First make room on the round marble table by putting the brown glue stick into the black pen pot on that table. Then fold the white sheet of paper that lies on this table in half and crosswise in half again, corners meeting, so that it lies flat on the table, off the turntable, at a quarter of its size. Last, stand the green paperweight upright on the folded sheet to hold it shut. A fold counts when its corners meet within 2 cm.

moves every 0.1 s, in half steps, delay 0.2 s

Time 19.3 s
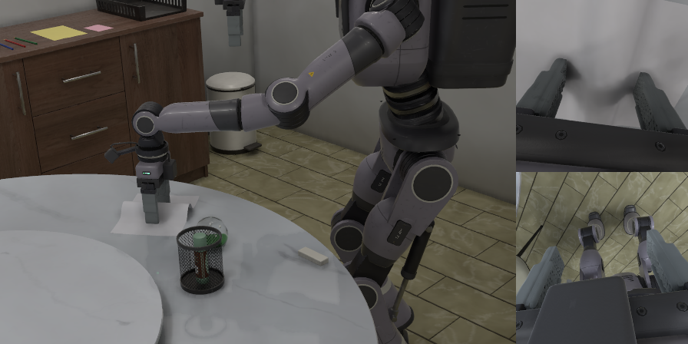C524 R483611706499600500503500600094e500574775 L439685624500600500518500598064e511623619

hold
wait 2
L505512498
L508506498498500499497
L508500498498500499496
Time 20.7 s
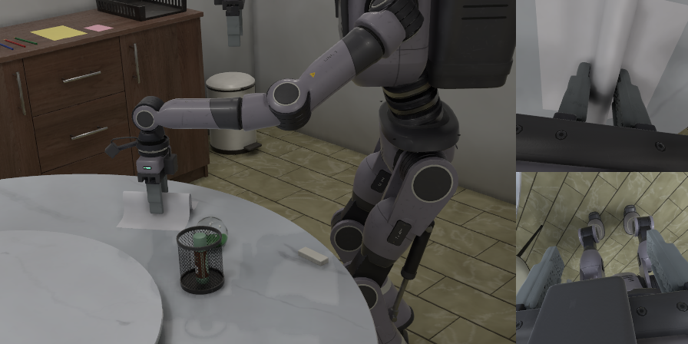C524 R483611706499600500503500600094e500574775 L440681623500600500518500598028e512622616

L498492499500500500491
L498494499500500500491
L500494500500500500495
hold
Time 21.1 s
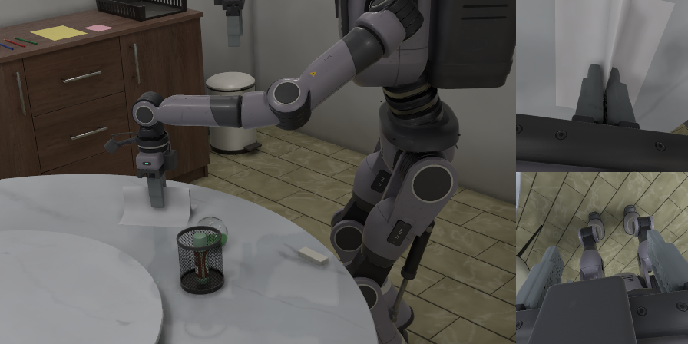C524 R483611706499600500503500600094e500574775 L440679623500600500518500598007e511622616

L500496500497500501500
L505482498487500502500
L510462494477498503500
L512452491472498505500
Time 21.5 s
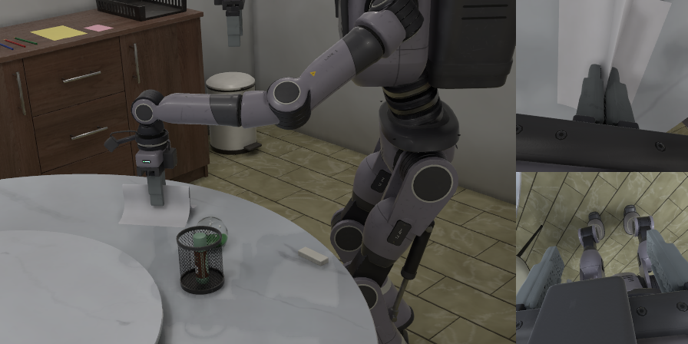C524 R483611706499600500503500600094e500574775 L440677623500600496518504598006e512622615

L510450487467500506500
L506466485464500507500e497484489
L503482483464500507500e492476491
L499490481465500505500e489474496
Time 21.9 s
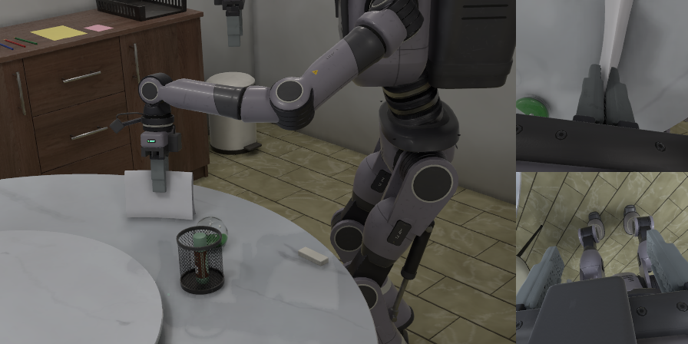C524 R483611706499600500503500600094e500574775 L442668621496597476517525595006e513619611

L496492482465500505500e486478504
L497492480462500506500e487480506
L497494480462500506500e485480510
L496494482464500507500e486484513
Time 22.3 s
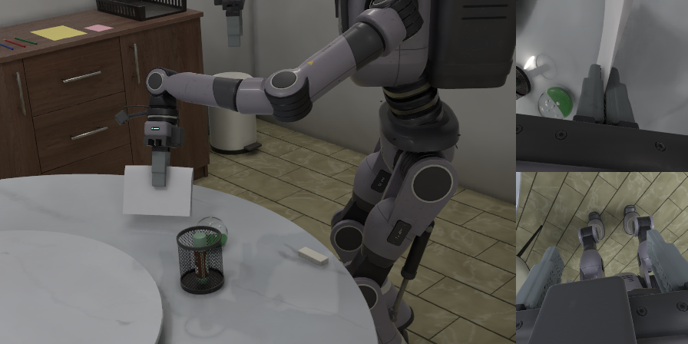C524 R483611706499600500503500600094e500574775 L442665617492587451515550585006e510614611

L496494482466500508500e488490514
L496494482467500506500e487488515
L497494485470500504500e485488519
L498496492482500504500e491492511
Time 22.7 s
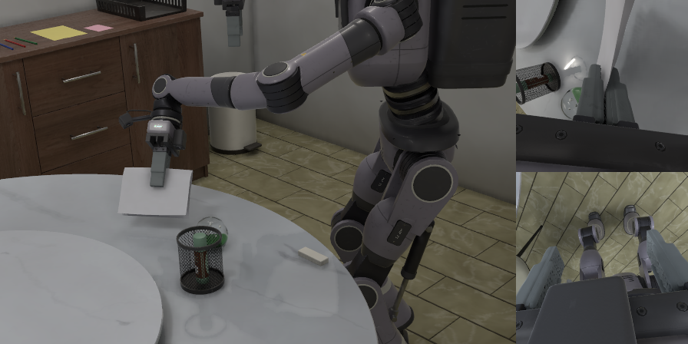C524 R483611706499600500503500600094e500574775 L441664613488570429512571569006e507611614

hold
hold
hold
hold
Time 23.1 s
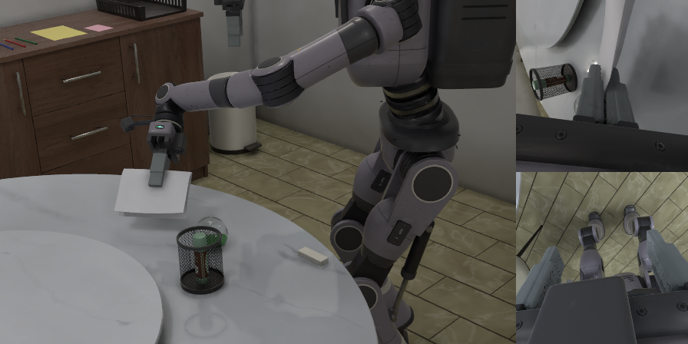C524 R483611706499600500503500600094e500574775 L441663611487561422510579561006e506610616

hold
L502504501
L502516513
L503532527501502498500e489502524
L505544540e486500533
L506548542e483500541
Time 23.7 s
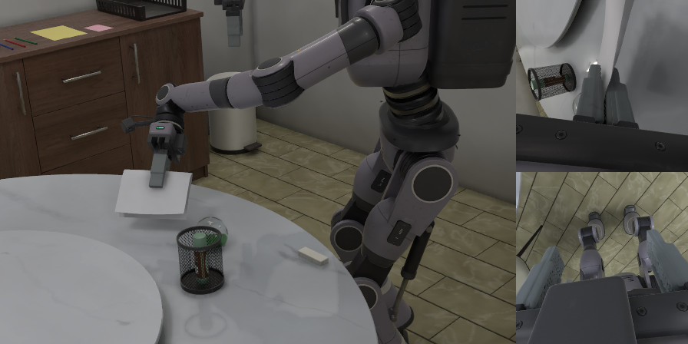C524 R483611706499600500503500600094e500574775 L441666613487562422510579561006e505611618

L508548543504500500500e485502538
L507542541507500499500
L506534533508500498500
L504524525506500497540
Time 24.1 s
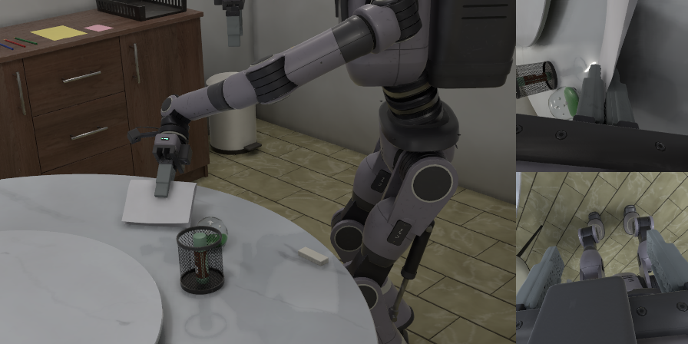C524 R483611706499600500503500600094e500574775 L442676623487564424511577563006e502612626

L501502507505500498540
L499484493504502500540
L498482487502500501540
L499492497500500500540
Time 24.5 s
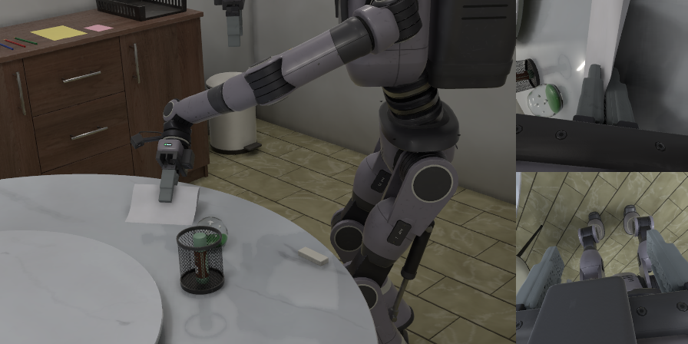C524 R483611706499600500503500600094e500574775 L443678626488567427512575566006e503612626

L503494523503500499518
L508488543505500498500
L511480557508500498500
L511474561511502497500
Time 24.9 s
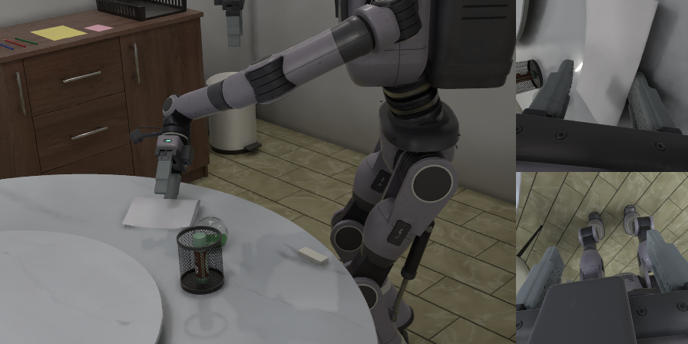C524 R483611706499600500503500600094e500574775 L443676629488569428512573567060e502611626

L506468550523518492500
L500462532536536486500
L498460512542548483500
L496462502542552483534
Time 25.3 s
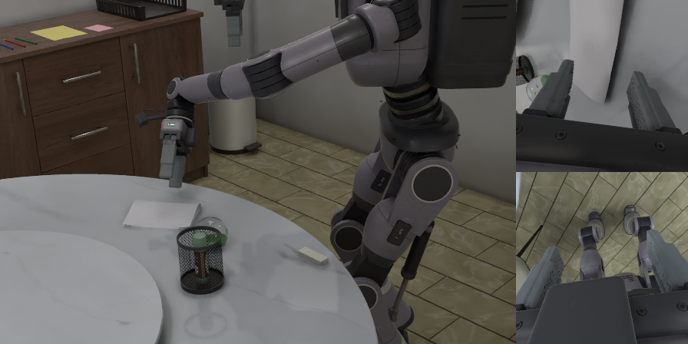C524 R483611706499600500503500600094e500574775 L445669640483580442526560576060e502607621

L496472495532560479500
L496482491521566475500
L497490489514570476500
L496492486511570476500
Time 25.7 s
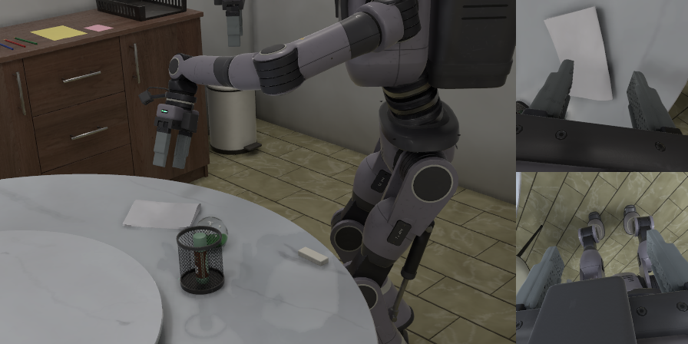C524 R483611706499600500503500600094e500574775 L444663639479594472565535567060e509601607

L500496484509570475500
L499496481510570474500
L499496481512570475500
L501496482511568476500
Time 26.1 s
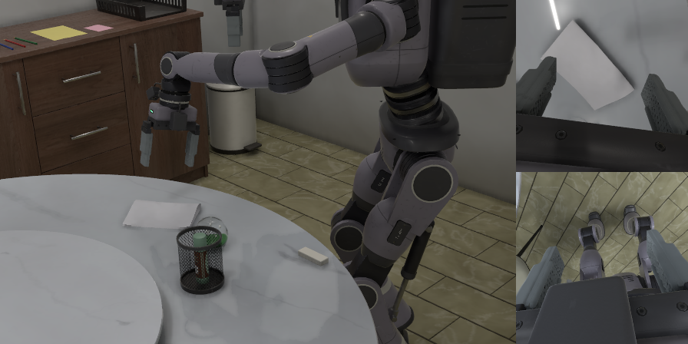C524 R483611706499600500503500600094e500574775 L444662636487599489595515527094e511599603

L502498485508558482500
L500498488505544487500
L499498493502524492500
hold
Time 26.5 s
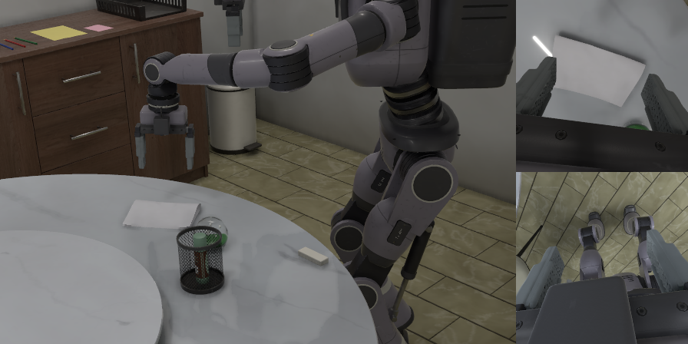C524 R483611706499600500503500600094e500574775 L444661633498600499599502489094e510598604

hold
L500500500500500500500
hold
L500504500
L502520501
L503538502500498500500
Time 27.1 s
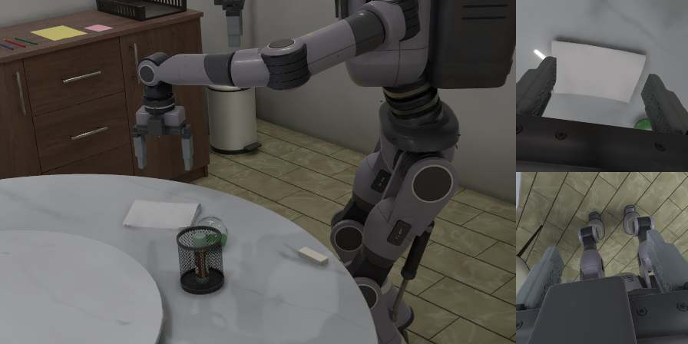C524 R483611706499600500503500600094e500574775 L444661632500600500598500482094e510598604

L503558502
L504570500500498500500
L503570495
L499560490
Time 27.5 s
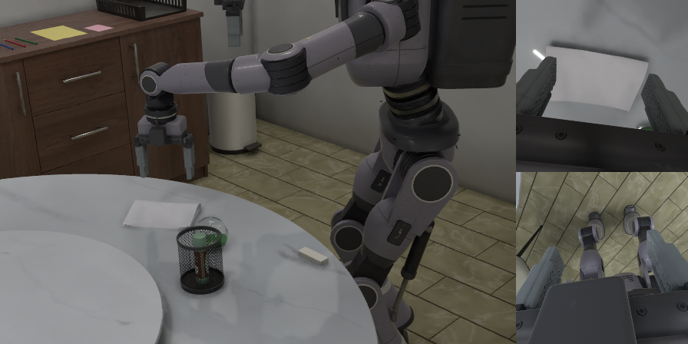C524 R483611706499600500503500600094e500574775 L444670633500600500599500483094e510603606

L498546492
L499534493
L500526496
L499522497
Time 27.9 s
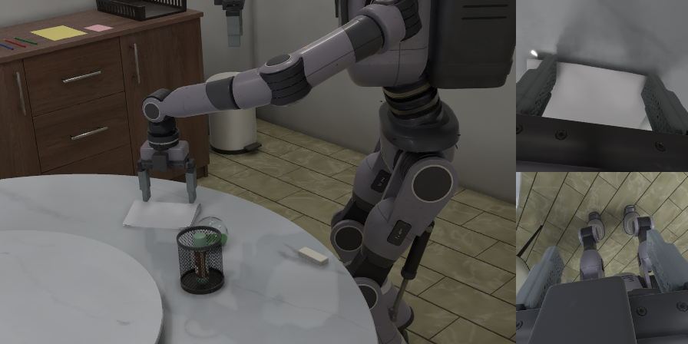C524 R483611706499600500503500600094e500574775 L444682631500600500599499484094e510608608

L498514499
L503508499500500500500
L501494498
L500476496
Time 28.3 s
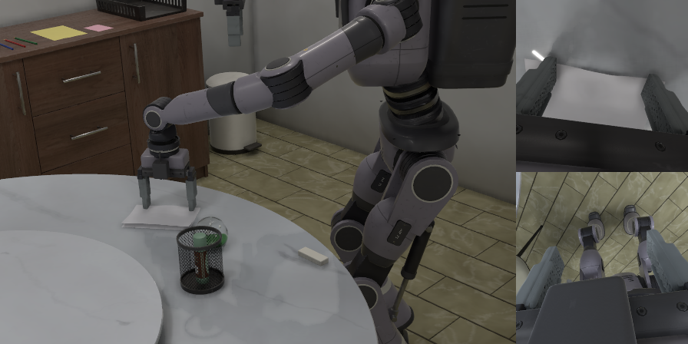C524 R483611706499600500503500600094e500574775 L444685631500600500599500484094e510609609

L495460476
L492462457
L492496457
L496526470
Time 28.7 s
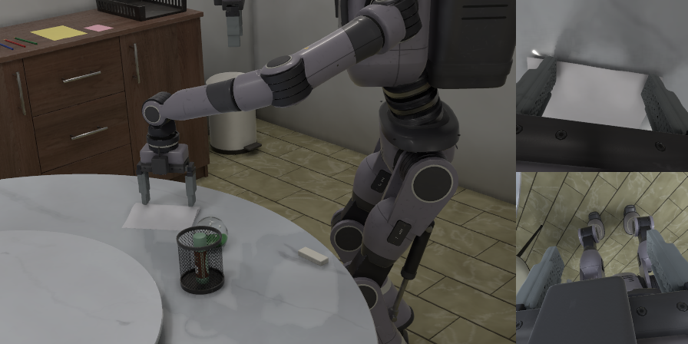C524 R483611706499600500503500600094e500574775 L444678626500600500599500484094e511606606

L498534487
L499528497
L500522500
L501520498
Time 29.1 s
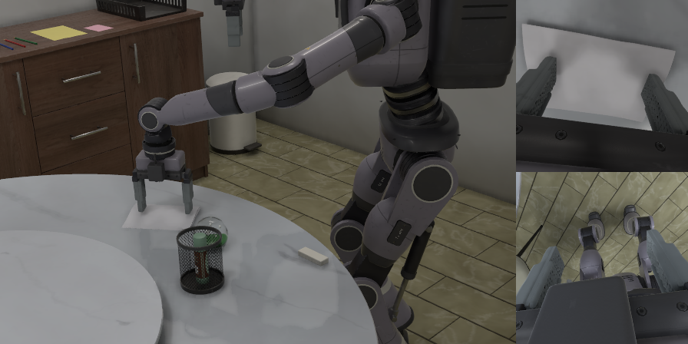C524 R483611706499600500503500600094e500574775 L443683622500600500599500484094e511608607

L501518498
hold
hold
L501492498
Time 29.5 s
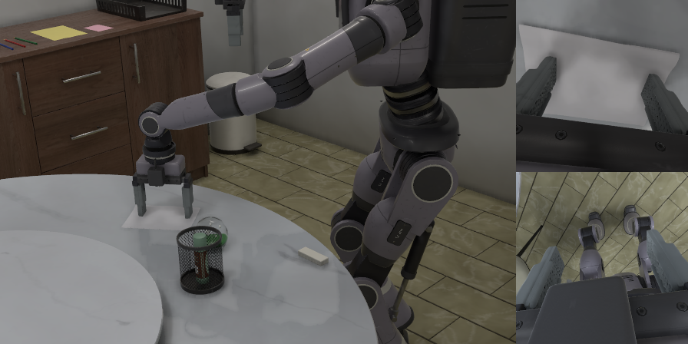C524 R484611706499600500503500600094e500574775 L443685622500600500599500484094e510609608

L501468498
L493456496
L490466494500498500500
L491500495
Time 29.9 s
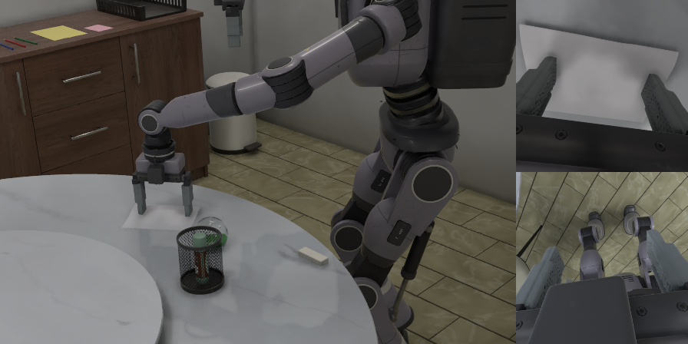C524 R483611706499600500503500600094e500574775 L443679622500600500599500484094e511606606

L497530498
L501536498
L501526498
L499522502
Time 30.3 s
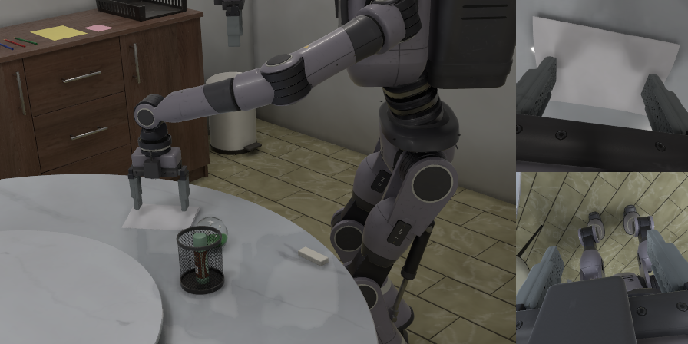C524 R483611706499600500503500600094e500574775 L442683621500600500599500485094e510608608

L499520502
L503516499
L503516499
hold
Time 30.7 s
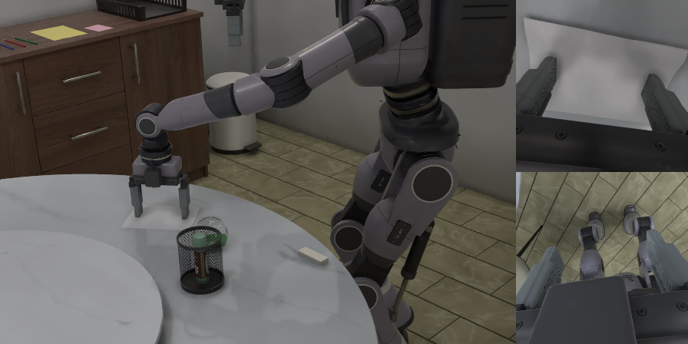C524 R483611706499600500503500600094e500574775 L441685621500600500599500485094e509609609

hold
L503518499
L503518499500500500490
L503520499
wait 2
L503520499501500498490
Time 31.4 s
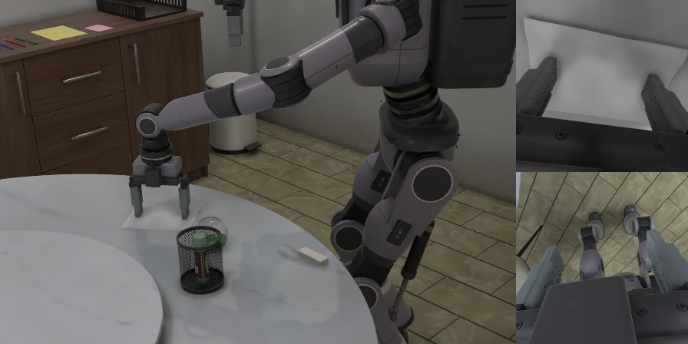C524 R483611706499600500503500600094e500574775 L441685621500600500599500485084e509609610

hold
L503520499500500500490
hold
L503518499501500498490
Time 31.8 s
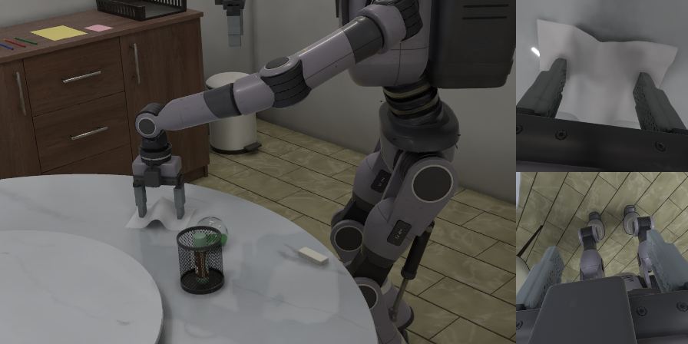C524 R483611706499600500503500600094e500574775 L441685621499600500599501485065e509609610

hold
hold
hold
L505510498
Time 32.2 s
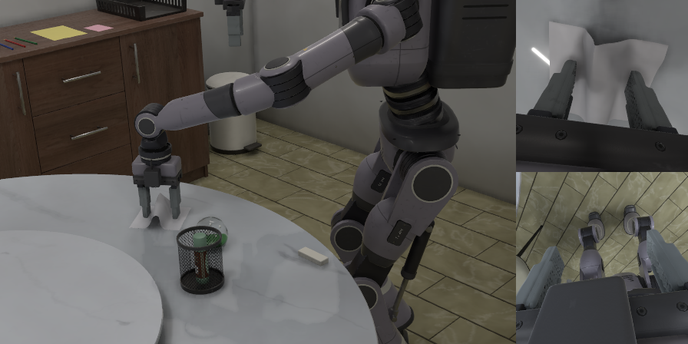C524 R483611706499600500503500600094e500574775 L441685621499600500599501485055e509609610

L506504497500500500497
L506498497500500500496
L504492498499500497495
L500486500
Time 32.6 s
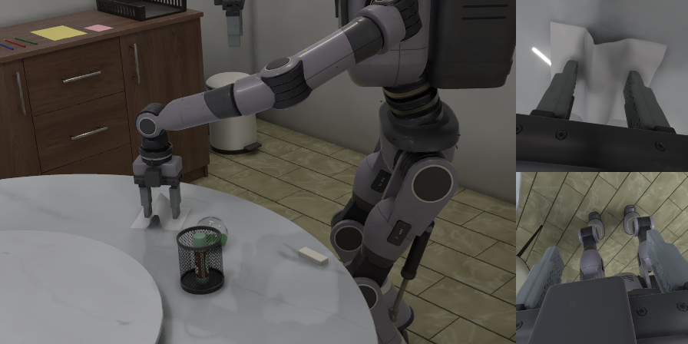C524 R483611706499600500503500600094e500574775 L442684621499600500599501485051e510609608

L499486502500500500490
L500486500
L500488500500500500490
L500488500500500500490
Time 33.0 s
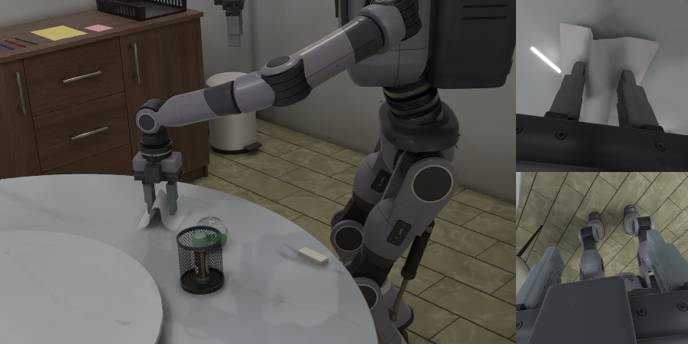C524 R483611706499600500503500600094e500574775 L442682621500600500599500485037e510607607

L500490500500500500490
L501490498500500500490
L500490500500500500491
L500492500500500500491
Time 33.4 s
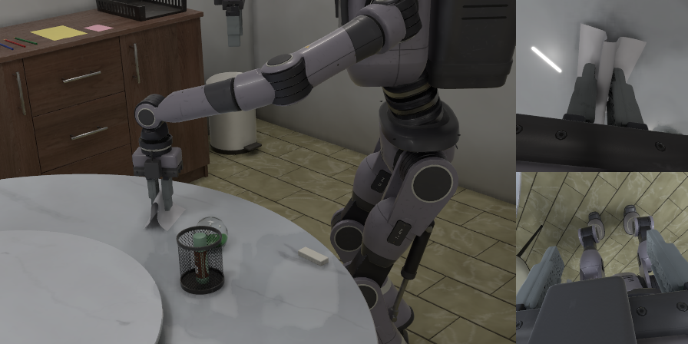C524 R483611706499600500503500600094e500574775 L442679621500600500599500485012e510606607

L500496500500500500494
L500498500
L499498502501500503500
L499484502502500513500
